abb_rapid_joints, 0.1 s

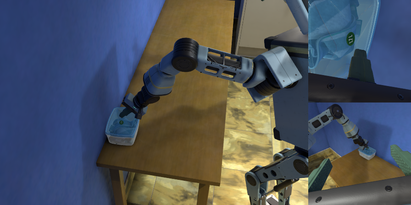R joints 91 29 -28 101 -64 70 -35, 465 -56 552, -6 98 -17, 98 9 18, 110. L joints -34 132 -10 90 27 -22 53, 502 664 116, 48 48 -73, 52 52 68, 0. Torso joints 445. Camera -564 1150 1219, 63 -40 -66, -54 -84 -2
T_ROB_R: MoveAbsJ [91.1,28.9,-27.9,101.0,-63.8,70.4,-35.0], vmax, fine, tool0;
T_ROB_R: g_MoveTo 110.0;
T_ROB_L: MoveAbsJ [-33.8,132.1,-10.4,89.6,26.6,-22.4,53.2], vmax, fine, tool0;
T_ROB_L: g_MoveTo 0.0;
Set_torso [444.9];

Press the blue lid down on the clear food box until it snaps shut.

T_ROB_L: MoveAbsJ [-36.5,130.8,-8.0,88.5,25.3,-23.5,53.5], vmax, fine, tool0;
